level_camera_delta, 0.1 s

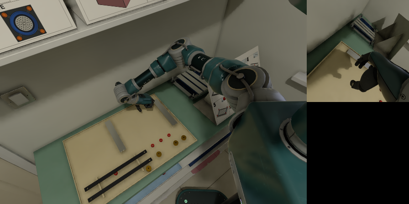R -100 726 582, 0 100 0, 83 0 55, 46, tips 15 16 125, 24 77 126, 6 77 126, -10 41 66, -21 39 59. Base. Camera 1649, -5 76 65, 100 7 0

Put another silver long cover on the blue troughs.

R464502471500500500500t500499500m500500500r500500500l500500500
